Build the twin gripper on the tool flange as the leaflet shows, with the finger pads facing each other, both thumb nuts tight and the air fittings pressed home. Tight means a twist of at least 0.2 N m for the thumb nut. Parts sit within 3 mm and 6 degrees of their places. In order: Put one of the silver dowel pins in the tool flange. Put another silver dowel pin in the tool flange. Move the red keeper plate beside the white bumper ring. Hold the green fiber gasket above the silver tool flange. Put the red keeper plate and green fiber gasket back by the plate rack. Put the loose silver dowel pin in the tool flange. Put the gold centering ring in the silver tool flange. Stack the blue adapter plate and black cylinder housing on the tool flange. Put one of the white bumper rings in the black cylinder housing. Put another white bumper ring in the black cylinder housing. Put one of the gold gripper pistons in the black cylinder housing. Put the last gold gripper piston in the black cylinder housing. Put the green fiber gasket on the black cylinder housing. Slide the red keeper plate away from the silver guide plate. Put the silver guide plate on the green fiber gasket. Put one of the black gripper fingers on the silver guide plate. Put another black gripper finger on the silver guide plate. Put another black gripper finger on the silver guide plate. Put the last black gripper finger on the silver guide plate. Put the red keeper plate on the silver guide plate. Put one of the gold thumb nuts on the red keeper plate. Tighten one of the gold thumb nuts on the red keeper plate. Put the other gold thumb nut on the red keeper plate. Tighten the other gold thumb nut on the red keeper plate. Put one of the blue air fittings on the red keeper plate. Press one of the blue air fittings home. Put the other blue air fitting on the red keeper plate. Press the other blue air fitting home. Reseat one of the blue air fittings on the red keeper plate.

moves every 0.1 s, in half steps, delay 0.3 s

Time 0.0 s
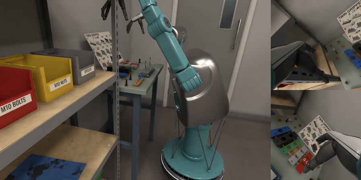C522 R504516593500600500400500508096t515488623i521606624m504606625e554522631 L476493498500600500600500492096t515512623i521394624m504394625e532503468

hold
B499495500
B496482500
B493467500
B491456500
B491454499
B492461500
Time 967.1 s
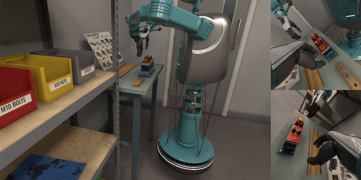C522 R520546599500600499434499425052t515513625i524580625m507580625e575494678 L508547533497599487472487405035t541464623i525411626m506419628e529486453

Lt490480484i500493493m499491492
Lt494496499i501499500m500505504
Lt498508510i502507506m500552520
Lt489515516i502522517m501598497
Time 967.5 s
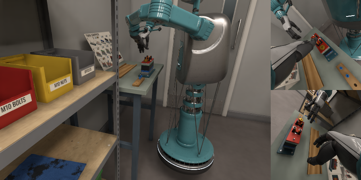C522 R520546599500600499434499425052t515513625i524580625m507580625e575494678 L508547533497599487472487405028t560399576i526362603m505351607e529486453

Lt480520516i502524517m501597458
Lt478516510i501520512m499559442
Lt484510505
Lt493505501i500507503
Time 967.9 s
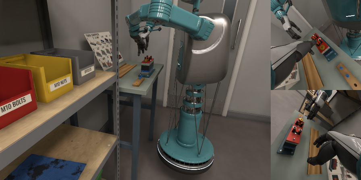C522 R520546599500600499434499425052t515513625i524580625m507580625e575494678 L508547533497599487472487405000t552407588i528373612m507425621e529486453

Lt498503501m501500493
L500502500t500502500i500502501
L500510500t500502500
L502520499t500501500
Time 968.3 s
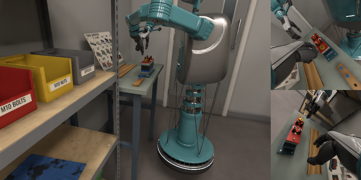C522 R520546599500600499434499425052t515513625i524580625m507580625e575494678 L508547533497599487472487405000t533420594i529389621m505460568e529486453

L502528499
L500530500
L500530500
L502526499
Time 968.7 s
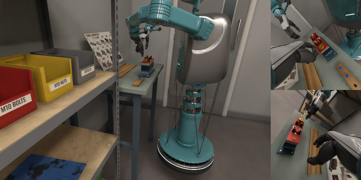C522 R520546599500600499434499425052t515513625i524580625m507580625e575494678 L509550533497599487472487405000t533422594i529390621m506460564e528487453

L502520499
L502514499
L500508500
hold
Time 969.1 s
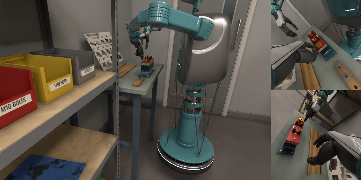C522 R520546599500600499434499425052t515513625i524580625m507580625e575494678 L509556533497599487472487405000t533422594i529390621m506460564e528490453

hold
hold
L505500506
L511500514
L516500515
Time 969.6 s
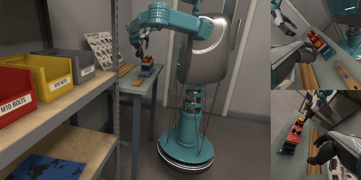C522 R520545599500600499434499425052t515513625i524580625m507580625e575494678 L509557532497599487472487405000t533422594i529390621m506460564e527491453

L517500512e498490505
L517500507
L516500506
L517498503
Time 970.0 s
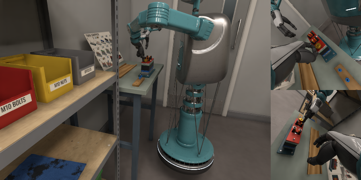C522 R520545599500600499434499425052t515513625i524580625m507580625e575495678 L511557535497599487472487405000t533422594i529390621m506460564e527490454

L520500499
L519502498
L515502495i501502501
L514500491i501502501
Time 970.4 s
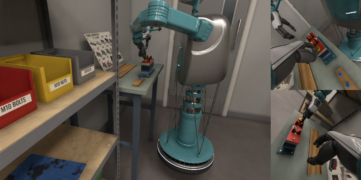C522 R520545599500600499434499425052t515513625i524580625m507580625e575495679 L515557536497599487472487405000t533422594i528389621m506460564e527489454

L512500488
L509500487
L507500483i500502501
L503500483
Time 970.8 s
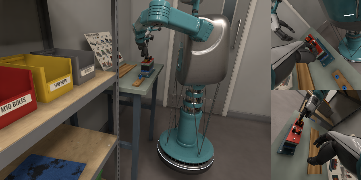C522 R520545599500600499434499425052t515513625i524580625m507580625e575495679 L518557535497599487472487405000t533422594i529389621m506460564e528489452

L501500484
L497500484i499501500e510496489
L494500483
L491500486i499499499
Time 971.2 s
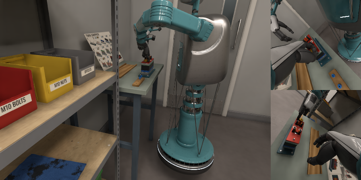C522 R520545599500600499434499425052t515513625i524580625m507580625e575495679 L520557532497599487472487405000t533422594i530390622m506460564e530489449

L488500488
L485500492
L484500494
L483500497
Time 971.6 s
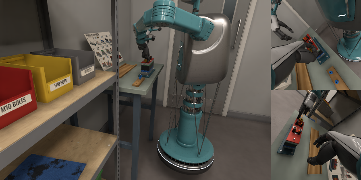C522 R520546599500600499434499425052t515513625i524580625m507580625e575495678 L519557528497599487472487405000t533422594i529391622m506460564e532489447

L480500501
L480498505i497500501
L482498509
L484500512i496499500
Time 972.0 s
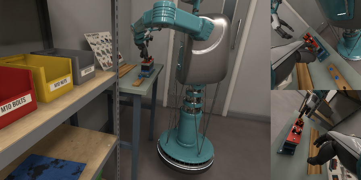C522 R520545599500600499434499425052t515513625i524580625m507580625e575495678 L516557527497599487471487405000t533422594i531390621m506460564e532490446

L487502515i497498499
L492502515i498498499
L494500516i500497499
L498500519i501496499
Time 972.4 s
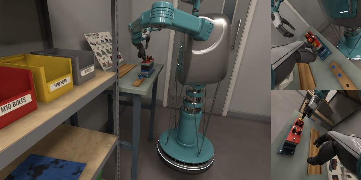C522 R520545599500600499434499425052t515513625i524580625m507580625e575495678 L511557529497599487471487405000t533422594i528393623m506460564e530491449

L501500515
L503500510i502498499
L502500504i502499499
Li502499499
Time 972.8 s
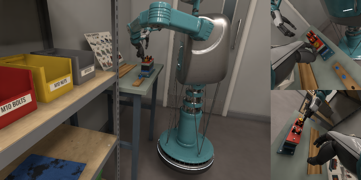C522 R520545599500600499434499425052t515513625i524580625m507580625e575495678 L510557532497599487472487405000t533422594i527391622m506460564e528491452

Li502499499
Li502499499
L504500505
L510500511i502499500
L514500511i502500500
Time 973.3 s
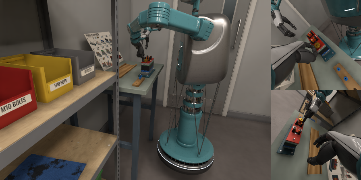C522 R520546599500600499434499425052t515513625i524580625m507580625e575495678 L510557533497599487472487405000t533422594i528390621m506460564e528491453

L517500507i503499500e500490504
L519500507
L518500505
L518500500i504500500
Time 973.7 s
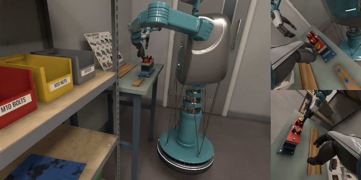C522 R520546599500600499434499425052t515513625i524580625m507580625e575495678 L512558535497599487472487405000t533422594i527391621m506460564e527490454

L516500497i504502500
L515500495
L514500493i503504501
L511500490i501503501
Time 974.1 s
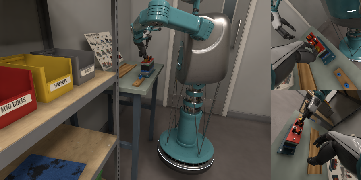C522 R520546599500600499434499425052t515513625i524580625m507580625e575494678 L515557536497599487472487405000t533422594i528387620m506460564e527489454

L510500489
L506500486i499503501
L505500487i499503502
L500500487i498503502
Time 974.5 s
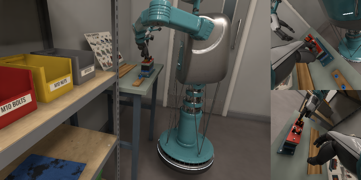C522 R520546599500600499434499425052t515513625i524580625m507580625e575494678 L518557534497599487472487405000t533422594i532389620m506460564e529489451

L498500486
L496500487i498501500
L492500488i497500500
L491500491i497499500
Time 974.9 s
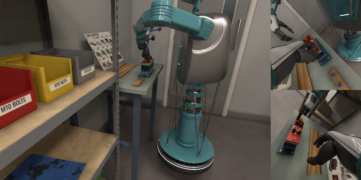C522 R520545599500600499434499425052t515513625i524580625m507580625e575494678 L519557531497599487471487405000t533422594i532391622m506460564e530489449

L489500492i497499500
L486500494i496500500
L483498497
L482498500
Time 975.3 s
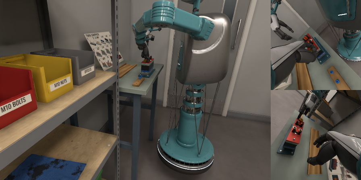C522 R520545599500600499434499425052t515513625i524580625m507580625e575494678 L518557529497599487471487405000t533422594i531391622m506460564e531490447

L481500502i495499499
L483500506i495497499
L485500510i496496498
L490500511e493492512
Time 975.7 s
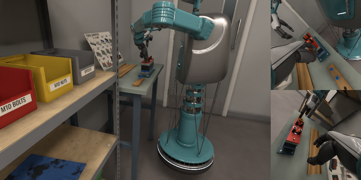C522 R520545599500600499434499425052t515513625i524580625m507580625e575494678 L515557527497599487470487405000t533422594i530393622m506460564e531491447

L491498513i500496499
L494498514i501493498
L497498517
L501500515i502494498
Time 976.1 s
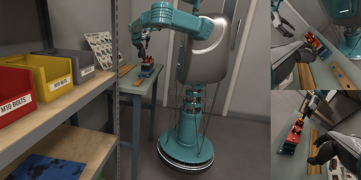C522 R520546599500600499434499425052t515513625i524580625m507580625e575495678 L512557529497599487471487405000t533422594i526394622m506460564e530490449

L502500514i502493498
hold
L504500505i503495498
L504500503i503497498
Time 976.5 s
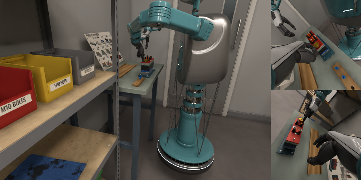C522 R520545599500600499434499425052t515513625i524580625m507580625e575495678 L511557532497599487472487405000t533422594i525391622m506460564e528490452

Li504498498
L504500503
L507500505i505498499
L511500510
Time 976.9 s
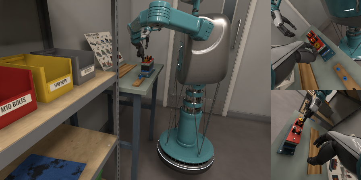C522 R520546599500600499434499425052t515513625i524580625m507580625e575495678 L511557533497599487472487405000t533422594i526388621m506460564e528490452

L514500511i505498499
L515500508
L516500506i505500500
L517500503
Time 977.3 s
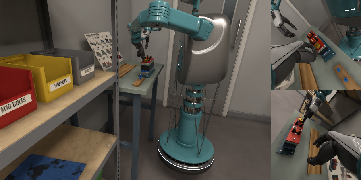C522 R520546599500600499434499425052t515513625i524580625m507580625e575495678 L511557534497599487472487405000t533422594i527388621m506460564e528490453

L518500500
L515502499i502503501
L510502497
Li500504502
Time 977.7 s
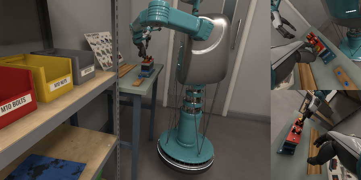C522 R520546599500600499434499425052t515513625i524580625m507580625e575495678 L514557535497599487472487405000t533422594i530385620m506460564e527489454

Li499505502
Li499506502
Li498507502
L505500496i498507502
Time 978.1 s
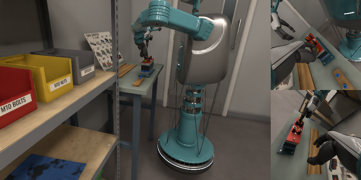C522 R520546599500600499434499425052t515513625i524580625m507580625e575495678 L516557535497599487472487405000t533422594i532387620m506460564e528489453

L507500492
L508500489i499506502
L509500487
L506500486
L504500485i499507503
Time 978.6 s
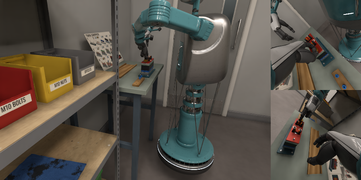C522 R520546599500600499434499425052t515513625i524580625m507580625e575495678 L517557535497599487472487405000t533422594i530388620m506460564e528489453

L499500485i498507503
L498500486i497507503
Li497507503
Li496506503
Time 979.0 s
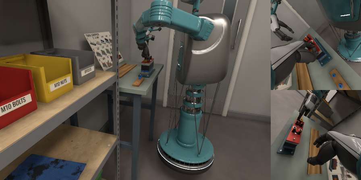C522 R520545599500600499434499425052t515513625i524580625m507580625e575495678 L519557532497599487471487405000t533422594i530389620m506460564e529489450

hold
hold
hold
Li496501500
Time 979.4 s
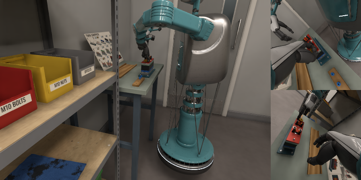C522 R520545599500600499434499425052t515513625i524580625m507580625e575495678 L519557531497599487471487405000t533422594i530392622m506460564e530490449

hold
L495500498
L492500493i496502500e505494496
L490500489i496502500
L489500490i496502500
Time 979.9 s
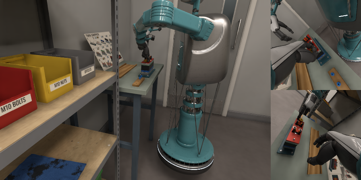C522 R520545599500600499434499425052t515513625i524580625m507580625e575495678 L519557531497599487471487405000t533422594i529393623m506460564e530490449

L485500492
L484500494
L483500497i497499500
L480500501
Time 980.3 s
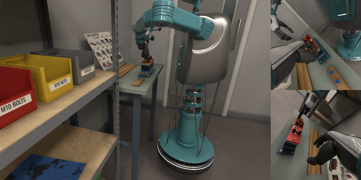C522 R520545599500600499434499425052t515513625i524580625m507580625e575494678 L518557529497599487471487405000t533422594i528393622m506460564e531489448

L484500503i496497500
L491500504i497496499
Li498496499
Li500496499
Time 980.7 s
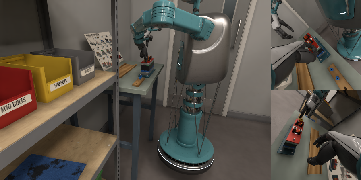C522 R520545599500600499434499425052t515513625i524580625m507580625e575494678 L515557528497599487470487405000t533422594i529395623m506460564e531490447

L499500503i500495498
L497500504i501495498
L494500505
L491500509i501494497
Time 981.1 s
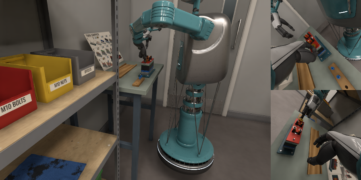C522 R520545599500600499434499425052t515513625i524580625m507580625e575494678 L514557528497599487471487405000t533422594i526394623m506460564e531490448

L490500511i501493497
L491500513i501491497
L494498516i501490497
L498498519i501489496
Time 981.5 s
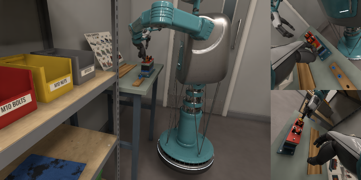C522 R520545599500600499434499425052t515513625i524580625m507580625e575494678 L512558529497599487471487405000t533422594i528395623m506460564e530490449

L501500520i501490496
L503500516i502488495
L506498508i503491496
L506498504i504492496
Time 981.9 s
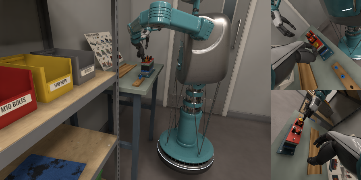C522 R520546599500600499434499425052t515513625i524580625m507580625e575494678 L511557531497599487472487405000t533422594i526393623m506460564e529490451

Li504495497
Li504497498
Li505497498
Li505499500
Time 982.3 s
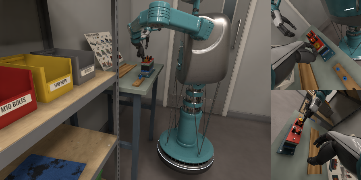C522 R520546599500600499434499425052t515513625i524580625m507580625e575494678 L511557533497599487472487405000t533422594i527385619m506460564e528490452

L505500502i505500500
L510500506i505501501
L513500509
L516498510i505501500
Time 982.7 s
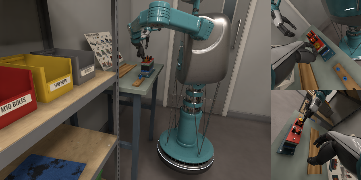C522 R520546599500600499434499425052t515513625i524580625m507580625e575494678 L511557533497599487473487405000t533422594i528385619m506460564e528490452

L517500507i505503500
L518500505e500492504
Re498502501 L518500500i504504501
L517500498i504502501e503496496
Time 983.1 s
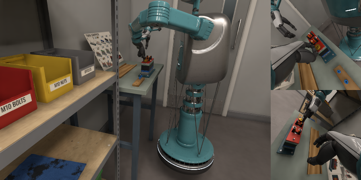C522 R520546599500600499434499425052t515513625i524580625m507580625e575494678 L512557535497599487473487405000t533422594i529386620m506460564e528490453

Re498506501 L515502495
L514498493i501504502e506492495
Re498506501 L514502491i500506502
L509498491i499507503e507492492
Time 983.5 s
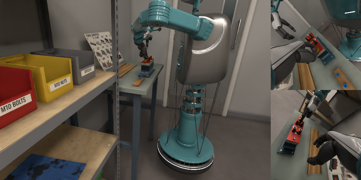C522 R520545599499600499434499425052t515513625i524580625m507580625e575494678 L515557535497599487472487405000t533422594i532385619m506460564e528489453

L506504488i499507503
L501496488i499505502
L502502486i496505502
L498500486i495504502
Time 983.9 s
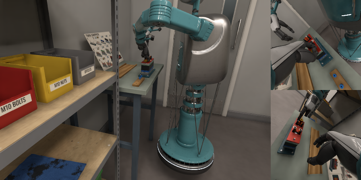C522 R520545599500600499434499425052t515513625i524580625m507580625e575494678 L518557533497599487472487405000t533422594i534389621m506460564e529489451

L494500487i495502501
L492500488i497502501
L489500490i496501500
L488500493i496500500
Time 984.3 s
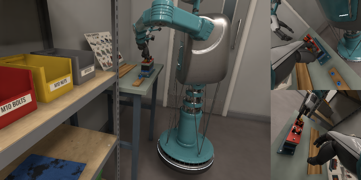C522 R520546599500600499434499425052t515513625i524580625m507580625e575494678 L518557530497599487471487405000t533422594i531392622m506460564e530489449

L487500495
L484500499i496498499
L481500502i496497499
L483500506
